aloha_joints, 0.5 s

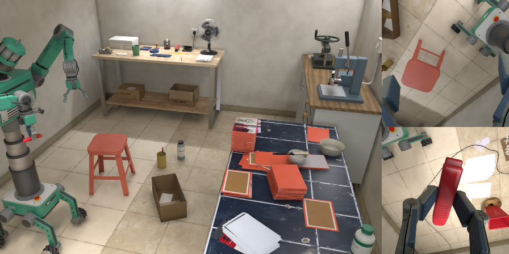R joints 131 51 63 124 -67 -82 6, 391 -262 290, 0 0 -100, 86 -50 0, 23. L joints 150 26 44 119 -44 -62 19, 390 172 317, -1 0 -100, -64 -77 1, 116. Torso joints 300. Base. Camera 1561 -1533 1156, -21 86 -47, 97 24 0
[2.611, 0.449, 0.772, 2.073, -0.771, -1.087, 0.329, 1.00, 2.278, 0.885, 1.100, 2.160, -1.161, -1.428, 0.097, 0.20, 0.300, 0.000, 0.000, 0.000]

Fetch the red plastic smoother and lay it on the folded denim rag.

[2.617, 0.455, 0.770, 2.082, -0.773, -1.086, 0.331, 1.00, 2.282, 0.882, 1.102, 2.165, -1.158, -1.428, 0.105, 0.00, 0.300, -0.017, 0.004, 0.000]
